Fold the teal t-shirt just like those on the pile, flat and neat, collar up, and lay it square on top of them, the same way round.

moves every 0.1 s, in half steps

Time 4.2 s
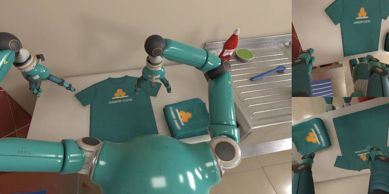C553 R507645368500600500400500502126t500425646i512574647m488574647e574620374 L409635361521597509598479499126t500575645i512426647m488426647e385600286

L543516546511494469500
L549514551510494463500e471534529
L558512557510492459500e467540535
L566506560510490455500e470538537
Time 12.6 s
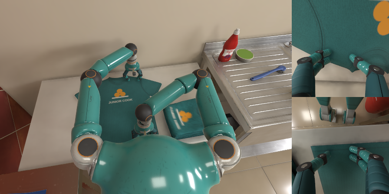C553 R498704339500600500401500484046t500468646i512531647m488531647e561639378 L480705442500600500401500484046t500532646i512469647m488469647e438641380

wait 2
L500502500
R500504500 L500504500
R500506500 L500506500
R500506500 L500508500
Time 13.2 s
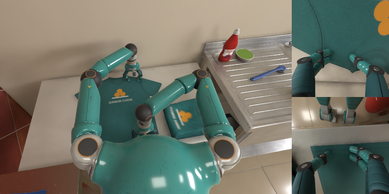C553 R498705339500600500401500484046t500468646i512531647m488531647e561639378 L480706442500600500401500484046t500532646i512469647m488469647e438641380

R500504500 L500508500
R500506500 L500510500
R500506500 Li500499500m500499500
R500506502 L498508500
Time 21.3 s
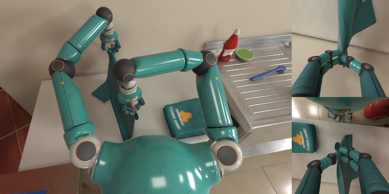C553 R486650344505600501405505469000t500494642i512505644m488507645e553605367 L453650444496597524405504469000t500508643i512492644m488493644e419615369

hold
hold
hold
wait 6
R500486502502496498500 L488486497500496498500
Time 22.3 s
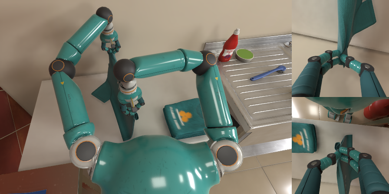C553 R486649344505600502405505468000t500494642i512505644m488507645e553605367 L453650444496597524405504468000t500508643i512492644m488493644e419615368

R500472502502492498500 L476472496502492496500
R500468502504492498500 L469466495502490496500e486482483
R500468504504490498500 L469468493502490496500
R500468504504490496500 L471470495502492496500
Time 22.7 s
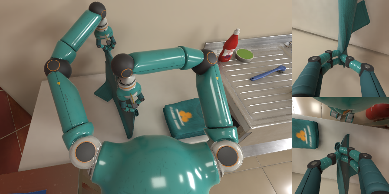C553 R486643345506600504408507462000t500494642i512505644m488507645e552602365 L447643443498597525408508462000t500508643i512492644m488493644e417612366

R501470506504490496500 L472470497502492496500
R501470508504490496500 L469468495502490496500
R503468510504490498500e502474484 L469468495502488496500
R505466512504490498500e508464477 L469468495502490496500
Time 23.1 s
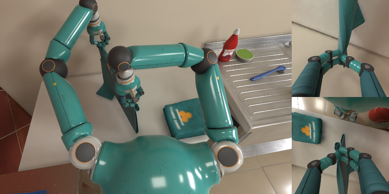C553 R487636347509599507411511456000t500494642i512505644m488507645e551598363 L441637442499597526411511456000t500508643i512492644m488493645e415610364

R505468512504490496500e504472480 L467466493502490496500
R503468512504488496500 L465468493502488496500
R501468514506488495500 L463468492502488496500
R504468516506488495500 L463466492503488494500
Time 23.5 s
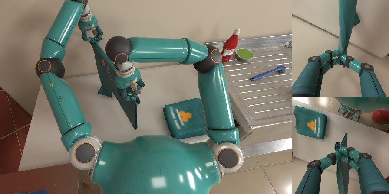C553 R488629350511599511416515449000t500494642i512505644m488507645e551594359 L433629441501596527415515449000t500508643i512492644m488493645e413607362

R504470518506486495500 L463468492503486494500
R506470520506486495500e501482486 L463470490501486494500
R506472522506486495500e506476481 L461472490501486494500
R509472525508482495500e510472479 L461474488505484493500
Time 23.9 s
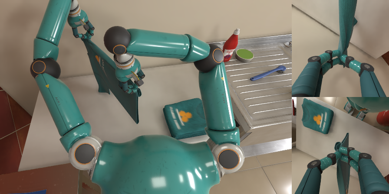C553 R489622355513598516422520440000t500494642i512505644m488507644e551590356 L425622438503596529422521440000t500508643i512492644m488493645e411605359

R511472529507480493500e512474477 L460474484507480493500
R513472533509478493500e512476479 L458474482507478491500
R516472539509478493500t500519489e514480483 L458474482505480491500
R518474544509478493500e515486488 L458474482507480491500
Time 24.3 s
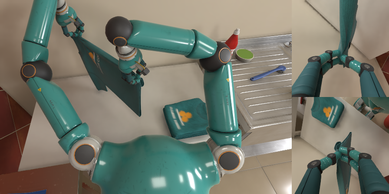C553 R492616362514596524434528430000t500494642i512505644m488507644e554585352 L415616435504594535434528430000t500508643i512492644m488493645e405604354

R521478548509478493500e516492494 L458476480507478491500
R519480550509476493500e516496498 L458476480507478489500
R517480553511476493500e514498503 L460478480507478489500
R513484555511478491500t500519489e509502505 L462482482507478491500
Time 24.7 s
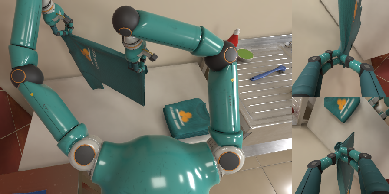C553 R496611374514593534449536422000t500494642i512505644m488507644e557584351 L406611430505591540449537422000t500508643i512492644m488493645e399604348

R507486554509478491500e504504504 L466486483507478491500
R503488554509476493500 L468490485509478491500
R499488554512478495500 L470490485509480491500
R498490557514480495500 L475492486511482491500
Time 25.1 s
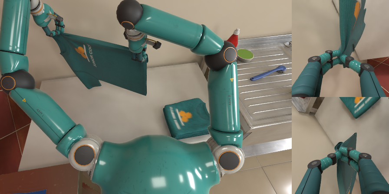C553 R497608386513589543465544417000t500494642i512505644m488507645e558585353 L399608427504588547465545418000t500507643i512493644m488493645e393605343

R498494559516480494500 L475494488511482493500m500516492
R498496559514482495500m500483492 L475494490511482493500i500516493
R498496559514482495500t500519489 L477494490511484493500
R498496560514482495500 L479496490511486493500
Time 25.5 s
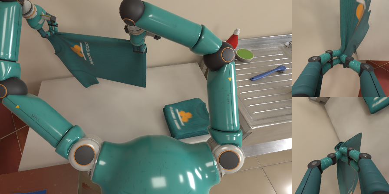C553 R496607400509584553479554418000t500494642i512505644m488507645e558588355 L394607425502583555479554419000t500507643i512493645m488493645e387608337

R498496560514482497500e505506508 L481498490511486493500i500516492
R496498559512484497500e503510510 L483498492511484493500
R495498555512484495500i500485492e499516514 L485496493511484493500
R495498553512484497500 L487498495511486493500
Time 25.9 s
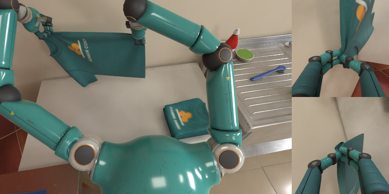C553 R495606413505579562492562422000t500494642i512505644m488507645e558590358 L390606423499578562492562422000t500507643i512493645m488493645e383611332

R495500551512486497500 L492500497509488493500
R497500549510488497500 L494500499508490495500
R495502549510488499500 L494500501508490497500
R497500547508488501500 L494502503508490499500
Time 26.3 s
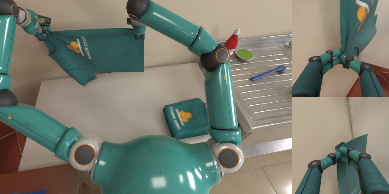C553 R494606424500574567501567426000t500494642i512505644m488507645e558593360 L388606423496574567501567426000t500507643i512493645m488493645e381613329

R496500541508490501500 L496502504508492499500
R496502539508490501500 L496502504508492499500
R494504539508490501500 L494502505508492499500
R496502539508492501500 L496504504506492499500
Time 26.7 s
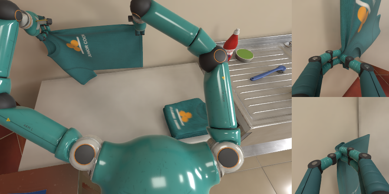C553 R492607434494570571506571430000t500494642i512505644m488507645e558596362 L387607424492570571506572431000t500507643i512493645m488493645e379614327

R496504539506492499500 L497504506506494499500
R496504537506492499500 L497504508506494499500
R495504531508492501500 L499504508506492497500
R498502518
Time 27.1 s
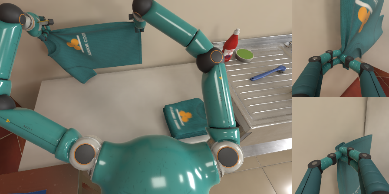C553 R491608442489566574510575434000t500494642i512505644m488507645e557599364 L387608426489567574510575434000t500507643i512493645m488493645e379615326

R501500506502498500500 L500500500502500500500
hold
hold
hold
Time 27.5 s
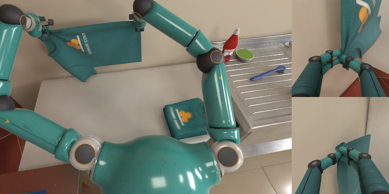C553 R491608442489566574510575435000t500494642i512505644m488507645e557600364 L387608426489566574510575435000t500507643i512493645m488493645e378615326

hold
hold
hold
hold
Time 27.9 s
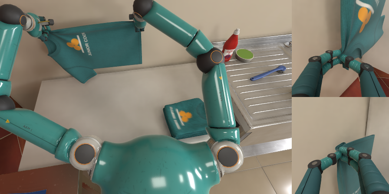C553 R491608442489566574510575435000t500494642i512505644m488507645e557600364 L387608426489566574510575435000t500507643i512493645m488493645e378615326

hold
hold
hold
hold
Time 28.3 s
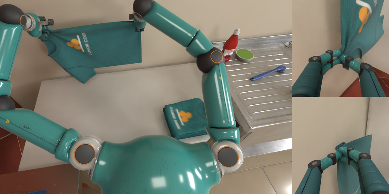C553 R491608442489566574510575435000t500494642i512505644m488507645e557600364 L387608426489566574510575435000t500507643i512493645m488493645e378615326

hold
hold
hold
hold
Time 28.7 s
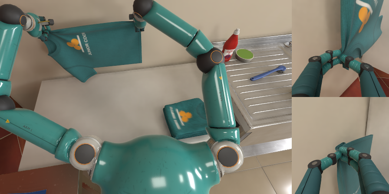C553 R491608442489566574510575435000t500494642i512505644m488507645e557600364 L387608426489566574510575435000t500507643i512493645m488493645e378615326

hold
hold
hold
hold
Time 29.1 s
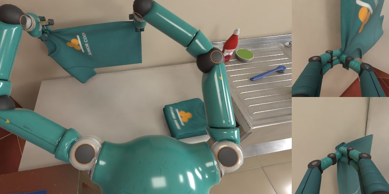C553 R491608442489566574510575435000t500494642i512505644m488507645e557600364 L387608426489566574510575435000t500507643i512493645m488493645e378615326

hold
R501512492498500500500e512498499 L501512490
R502524482e522498502 L502524480498498500500
R504528478498500500500 L504528478496498500500
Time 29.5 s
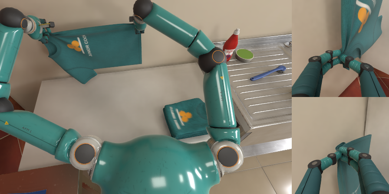C553 R491610440489566574510575434000t500494642i512505644m488507645e559599365 L387610424488566574511575435000t500507643i512493645m488493645e377616323

R504530478 L504530478
R504532480496500500500 L504532476496500500500
R502532478496500498500 L503532474496500500500
R503532474496500498500 L503534472496500500500
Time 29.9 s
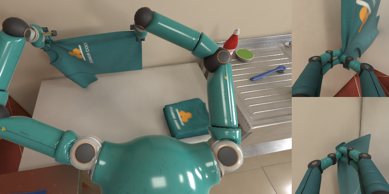C553 R492617435489568573510573433000t500494642i512505644m488507645e564601366 L388617418488568572511573433000t500507643i512493645m488493645e374619318

R505536471494500499500 L505538469494500499500
R505538469494500499500 L505540469494500499500
R505538467494500499500 L503540470494500499500
R505540465494498499500 L503540468494500499500
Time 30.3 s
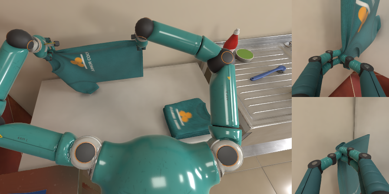C553 R493625428489571570511571430000t500494642i512505644m488507645e569603367 L389626411488571570511571430000t500507643i512493645m488494645e372622311

R506544463492498499500e520506502 L504542463494500499500
R506546461492500499500e518504500 L508544461492502499500e491522471
R504546457492500499500 L508544461492502499500
R506546457492500499500 L508542459494500499500
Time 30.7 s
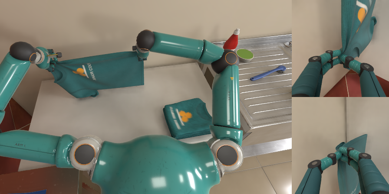C553 R494636420489574566512567427000t500494642i512505644m488507645e573605368 L391635403489574566511567427000t500507643i512493644m488494645e370627304

R508546457492500499500 L506546457492500499500
R508546455492500499500 L508544457492500499500
R506546455492500499500 L508544457492500499500
R506544457492500499500 L506546459492500499500
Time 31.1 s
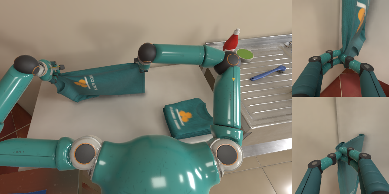C553 R496646410490578562512563423000t500494642i512505644m488507645e576607369 L392646393489578562512563423000t500507643i512493644m488494645e370631295

R506544459492500499500 L506546459492500497500
R506542461492500499500 L506542459490500497500
R506540461492500499500 L504540459490500499500
R506538461492500499500e502506502 L504538461492500499500
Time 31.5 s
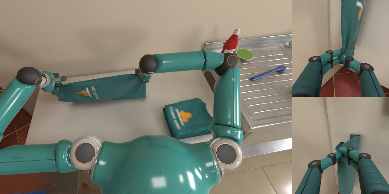C553 R497655401490581557513558420000t500494642i512505644m488507645e577610370 L393655384490582557513557419000t500507643i512493644m488494644e370634287

R506536463492500499500e500502500 L504538463494500499500
R505532465492500499500 L505536465494500499500
R505532467494500499500 L505532465494500499500
R505530469494500499500 L503530468494500499500e506516475
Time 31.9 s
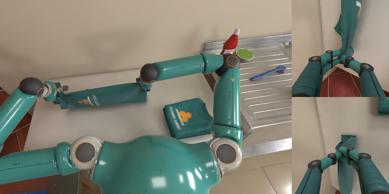C553 R498663393491584553513554417000t500494642i512505644m488507645e578611370 L395663376491584553513554417000t500507643i512493644m488494644e371637280

R505528469494500499500 L503528472494500499500e504518480
R505528471494500499500 L503526474494500499500
R505528473494500499500 L503526472494500501500
R506526475494500499500 L505524473494500501500
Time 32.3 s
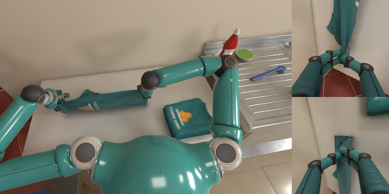C553 R499669386492587549514550414000t500494642i512505644m488507645e577613371 L395670370491587549513550414000t500507643i512493644m488494644e372640275

R504522476 L504522478496500498500
R503512486 L503514488
R501504494498500500500
L500500500498500500500
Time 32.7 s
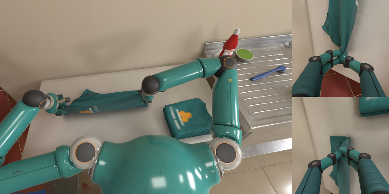C553 R500673383492588548514548413000t500494642i512505644m488507645e577615372 L396673367492587548514548414000t500507643i512493644m488494644e373641272

hold
hold
hold
hold
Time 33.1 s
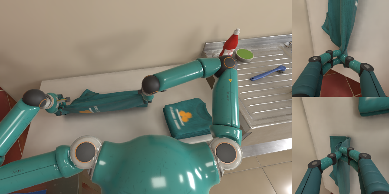C553 R500673383492588547514548413000t500494642i512505644m488507645e577615372 L396673367492588547514548413000t500507643i512493644m488494644e373640272

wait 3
B497499500
B488498500
B473495500
B459493500
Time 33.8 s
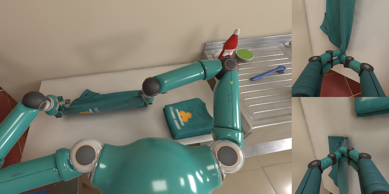C553 R501673378492588547514547413000t500494642i512505644m488507645e578615366 L397673362492588547514547413000t500507643i512493644m488494644e374640267

R501496492502500500500 B450491500
B447491500
B450491500
B459493500
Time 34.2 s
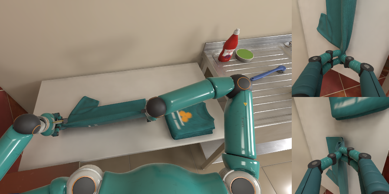C553 R505672354492588548514548413000t500494642i512505644m488507645e582615344 L401672338492588547514548413000t500507643i512493644m488494644e378640244

B473495500
B489498500
hold
hold
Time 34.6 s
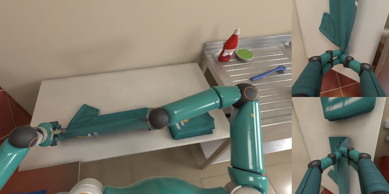C553 R506673347492588548514548413000t500494642i512505644m488507645e583615336 L402673331492588547514548413000t500507643i512493644m488494644e379640237

hold
hold
hold
hold
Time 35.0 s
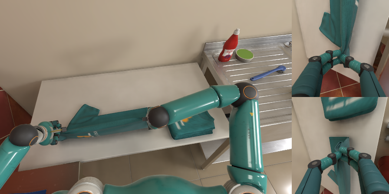C553 R506673348492588548514548413000t500494642i512505644m488507645e583615337 L402673331492588547514548413000t500507643i512493644m488494644e379640237

hold
hold
hold
hold
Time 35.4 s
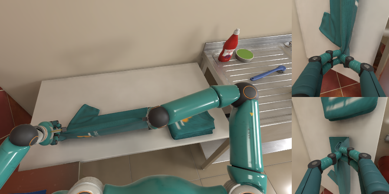C553 R506673348492588547514548413000t500494642i512505644m488507645e583615337 L402673331492588547514548413000t500507643i512493644m488494644e379640237

hold
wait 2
R497490514502500500500 L497490512502500500500
R495480527504500500500 L495480527504500500500
R495474531504500502500 L495476533504500502500
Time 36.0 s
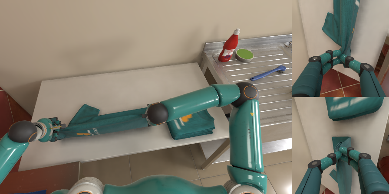C553 R505670351492587549514550414000t500494642i512505644m488507645e583614336 L401670335492587549514549414000t500507643i512493644m488494644e378639239

R495474531504500502500 L495476533506500501500
R495474533506500501500 L495474533506500501500
R495474533506500499500 L493474533506500501500
R495474535506500499500 L493474535506500501500
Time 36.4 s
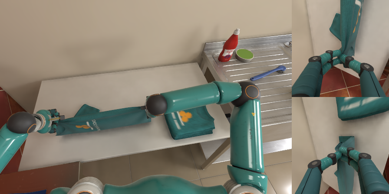C553 R504664359492585552513553416000t500494642i512505644m488507645e583613336 L400664343491585552513553416000t500507643i512493644m488494644e377636245

R495472535506500501500 L494472537506500499500e493496533
R496470537506500501500 L494470537506500499500
R494468539506500501500 L492468537506500501500
R494468539506500501500 L492468537506500501500
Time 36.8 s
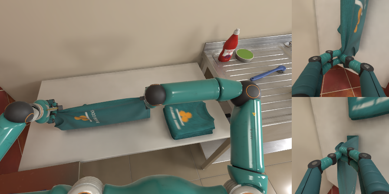C553 R503657367491583556513556418000t500494642i512505644m488507645e582611335 L398657351491583556513557419000t500507643i512493644m488494644e375634253

R494468539508500501500 L494468539508500501500
R494466541508500501500 L494466541508500501500
R494462543508500501500 L492464543508500501500
R494458545508500501500 L492462543508500503500
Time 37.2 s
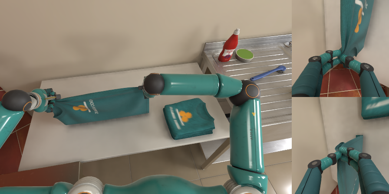C553 R501649377491579560512561422000t500494642i512505644m488507645e581610335 L396650360490579560513561422000t500507643i512493644m488494644e375630260

R495458547508500501500 L494460545508500503500
R495456547510500501500e487484493 L495458547508500501500
R493456549510500501500 L495456547510500501500
R493458551510500501500 L493456551510500501500
